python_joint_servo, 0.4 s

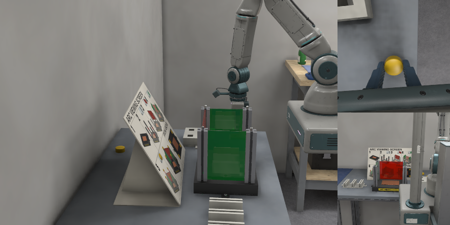R joints 12 35 -6 138 27 8 -43, 371 -103 29, 0 0 -100, -4 -100 0, 34. Torso joints 613. Base. Camera 495 1586 619, 9 -95 -30, -100 -9 -2
arm.servo_j([0.216, 0.606, -0.113, 2.414, 0.474, 0.139, -0.743])
arm.gripper.move(0.034)
torso.move(0.613)
base.move(0.000, 0.000, 0.000)

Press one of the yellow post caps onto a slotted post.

arm.servo_j([0.009, 0.417, -0.330, 2.429, 0.398, 0.342, -0.653])
arm.gripper.move(0.024)
